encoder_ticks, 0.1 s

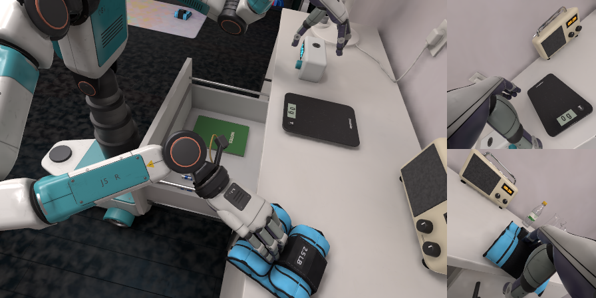R joints 20 67 -19 122 16 -67 66, 555 -392 257, 36 -14 -92, 86 -34 38, 86, tips 15 -3 122, 21 98 121, 4 99 123, -12 99 119, -29 97 101. L joints 73 9 -31 97 23 -115 36, 622 56 419, 0 0 -100, -100 0 0, 93, tips 15 10 122, 21 -103 119, 4 -105 123, -13 -106 119, -28 -101 98. Torso joints 280. Camera 471 -586 738, -4 61 -79, 97 20 11
2278,2814,1835,3434,2225,1285,2804,86,15,-3,122,21,98,121,4,99,123,-12,99,119,-29,97,101,2873,2151,1692,3148,2312,741,2452,93,15,10,122,21,-103,119,4,-105,123,-13,-106,119,-28,-101,98,280

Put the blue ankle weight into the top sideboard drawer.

2280,2814,1833,3432,2230,1284,2801,81,15,2,122,21,97,121,4,99,123,-12,94,119,-28,93,103,2874,2151,1692,3147,2312,741,2452,93,15,10,122,21,-103,119,4,-105,123,-13,-106,119,-28,-101,98,280
